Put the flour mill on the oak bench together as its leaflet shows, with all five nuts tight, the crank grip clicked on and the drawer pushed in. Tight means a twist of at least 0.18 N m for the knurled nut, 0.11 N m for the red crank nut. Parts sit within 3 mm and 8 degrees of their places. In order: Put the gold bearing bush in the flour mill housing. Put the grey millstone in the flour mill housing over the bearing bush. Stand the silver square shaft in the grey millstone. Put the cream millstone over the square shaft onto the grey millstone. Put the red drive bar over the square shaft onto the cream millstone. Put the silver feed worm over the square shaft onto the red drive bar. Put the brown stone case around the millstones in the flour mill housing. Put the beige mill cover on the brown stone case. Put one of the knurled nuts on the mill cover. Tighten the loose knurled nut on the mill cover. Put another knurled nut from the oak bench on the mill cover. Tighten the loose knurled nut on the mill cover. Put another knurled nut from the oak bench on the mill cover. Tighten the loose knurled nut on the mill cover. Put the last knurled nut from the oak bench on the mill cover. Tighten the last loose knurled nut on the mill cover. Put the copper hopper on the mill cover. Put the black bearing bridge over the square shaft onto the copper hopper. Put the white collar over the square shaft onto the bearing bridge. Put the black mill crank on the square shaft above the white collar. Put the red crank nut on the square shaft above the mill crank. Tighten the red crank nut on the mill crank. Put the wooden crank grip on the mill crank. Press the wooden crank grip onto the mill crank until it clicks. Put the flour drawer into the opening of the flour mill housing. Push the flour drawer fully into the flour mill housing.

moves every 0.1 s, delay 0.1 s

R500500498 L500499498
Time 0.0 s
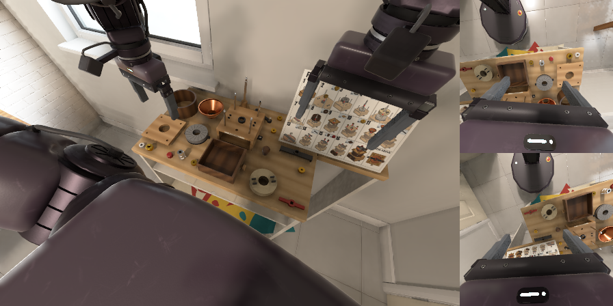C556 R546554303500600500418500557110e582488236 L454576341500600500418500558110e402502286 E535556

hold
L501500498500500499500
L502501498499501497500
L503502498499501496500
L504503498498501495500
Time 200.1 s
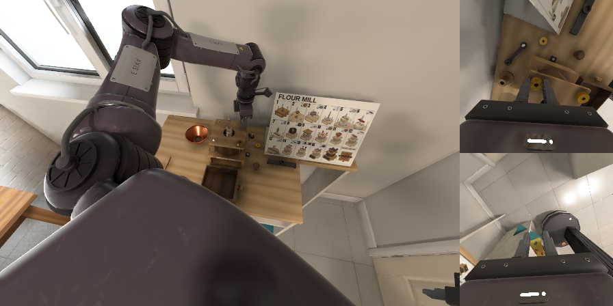C556 R617629236500600500446500416026e611541165 L516639387500600500498500400025e458539351 E543556

L500499499501550500500e502500500
L500499499501550500500
L500499499500548500514
L500499499500533500510
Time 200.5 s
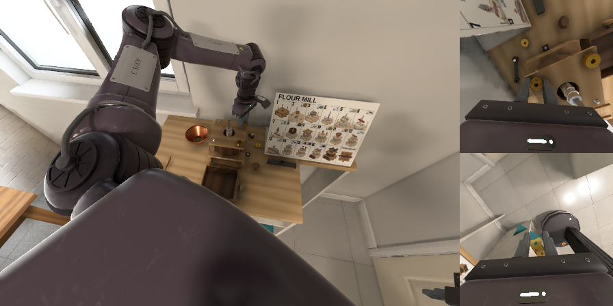C556 R617629236500600500446500416026e612541165 L516639387500600500429500429025e458539351 E543556

hold
L500499499500484499500
L500499499500461499500
L498500499500451500500
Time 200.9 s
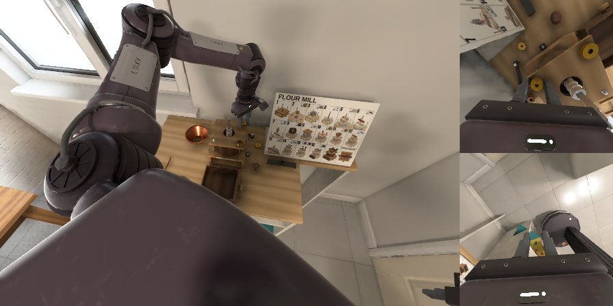C556 R616629236500600500446500416026e611541165 L516639387501600500429501430035e458538351 E543556

L498500498500449500500
L498499499500449500500
L499499500500450500500
L499500499499450500500
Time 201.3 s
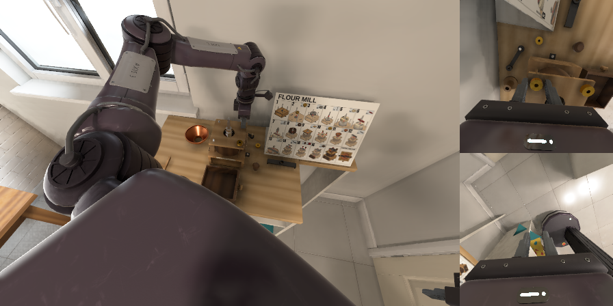C556 R616629236500600500446500416026e611541165 L516639387500600500499500400035e456542351 E543556

L499500498500450500500
L499499499500450500500e501505501
L499499499500450500500
L499500499500449500500e504501500
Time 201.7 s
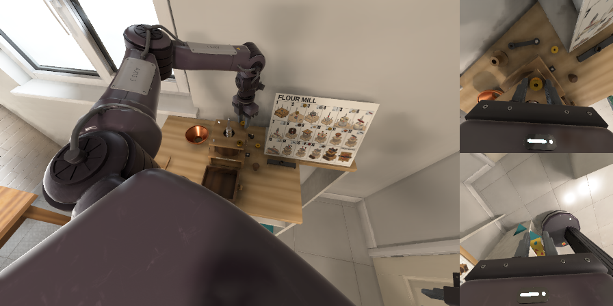C556 R616630236500600500446500416026e611541165 L516640387500600500576500435035e455547351 E543556

L499500499500449500500
L500498499500450499500e502500500
L499499499500450500500e505498500
L499499499500450500500
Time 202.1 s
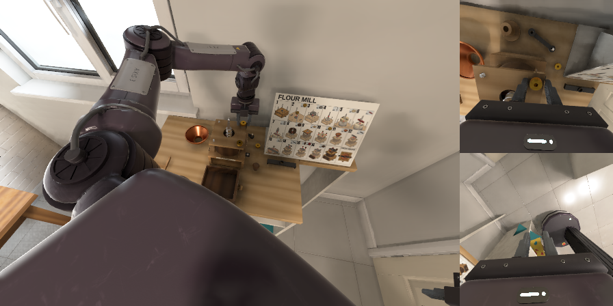C556 R616630236500600500446500416026e611541165 L516640387500600500600500498035e455547351 E543556

L499499499500450500500e504500500
L499499499500450500500
L499499499500450500500e504502500
L498500499500449500500e505499500
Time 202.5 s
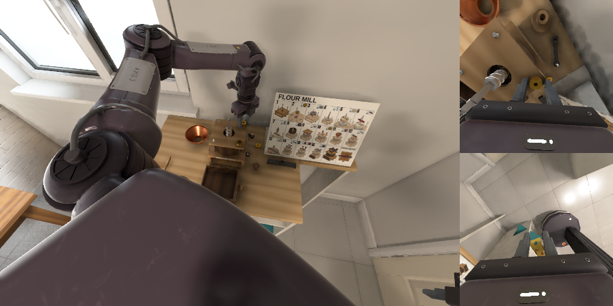C556 R616629236500600500446500416026e611541165 L516639387500600500573500568035e455546351 E543556

L499499499500450500500
L499499499500450500500e505501500
L499500499500450500500e503498501
L500499499500450499500
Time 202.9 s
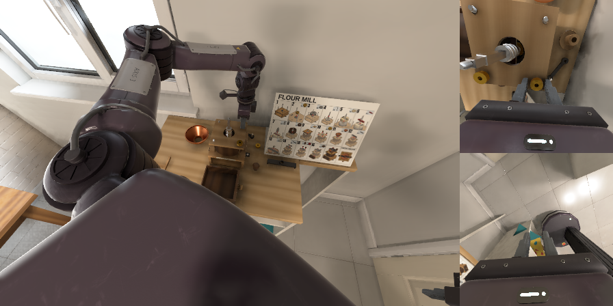C556 R616629236500600500446500416026e611541165 L516639387500600500504500600035e455547351 E543556

L499500499500450500500e504501500
L498499500500449500500e505500500
L500498499500452499476e503499500
L499499499500467500500
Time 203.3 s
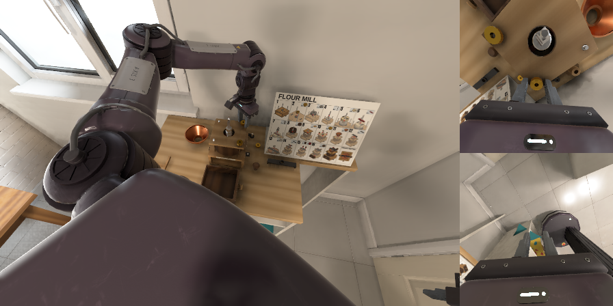C556 R616629236500600500446500416026e611541165 L516639387500600500433500574035e455546351 E543556

L498500499500484500500
L499500499
L499499499500499500500
L500499499
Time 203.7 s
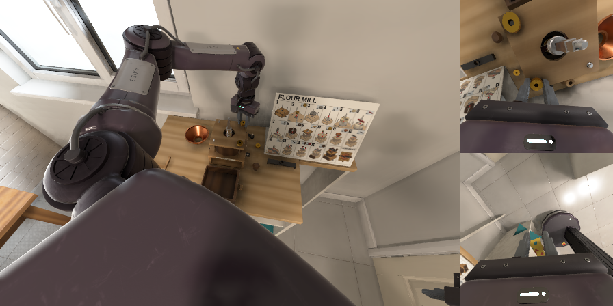C556 R616629236500600500446500416026e611541165 L516639387500600500417500556025e455546351 E543556

hold
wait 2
L500499499500522500500
L500499499500543500500
L500499499500549500500e506492500
